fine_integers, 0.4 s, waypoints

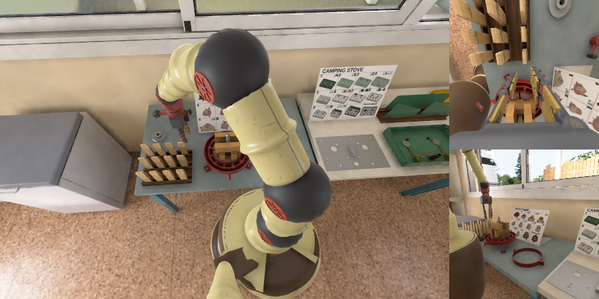R 542 166 971, 0 -1 -100, 95 -31 0, 32. Base. Camera 38 170 1706, 43 -18 -88, -38 -93 0
54225,16598,97057,25383,18358,-145,3240,0,0,0

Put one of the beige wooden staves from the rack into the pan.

55269,19757,95813,25426,18402,13,3241,3,-11,0
